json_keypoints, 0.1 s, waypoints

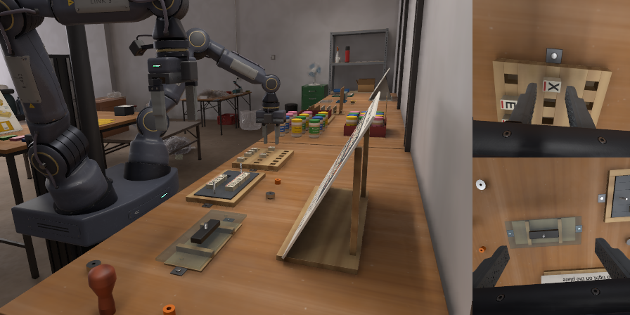R 422 -215 255, 0 0 -100, 0 100 0, 110. L 416 479 58, 0 0 -100, 100 -1 0, 36. Base. Camera 798 -828 361, -37 89 -26, 93 37 -4
{"right": {"points": [422.3, -215.0, 375.5, 422.1, -280.0, 255.5, 422.1, -150.0, 255.5]}, "left": {"points": [416.0, 479.2, 178.3, 444.0, 478.4, 58.4, 388.1, 479.0, 58.3]}, "base": [0.0, 0.0, 0.000]}

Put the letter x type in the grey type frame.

{"right": {"points": [422.1, -215.1, 375.5, 422.0, -280.1, 255.5, 422.0, -150.1, 255.6]}, "left": {"points": [417.1, 479.3, 175.1, 444.4, 478.7, 54.9, 388.5, 479.7, 55.2]}, "base": [-0.3, 0.3, 0.000]}
